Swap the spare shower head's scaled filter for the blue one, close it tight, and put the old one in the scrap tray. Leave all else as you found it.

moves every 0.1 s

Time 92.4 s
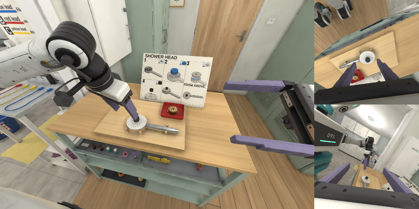C540 R543540299403507523519466592128e612588230 L472573329511594533412494546080e393530302

hold
hold
hold
hold
hold
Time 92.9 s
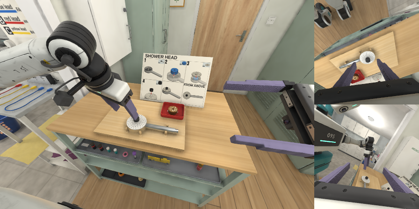C540 R543540299403507523519466592128e612588230 L472573329511594532412494547080e393530302

hold
hold
hold
hold
hold
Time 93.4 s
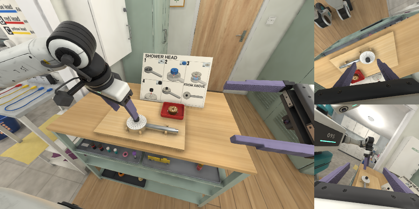C540 R543540299403507523519466592128e612588230 L472573329511594532412494547080e393530302

done
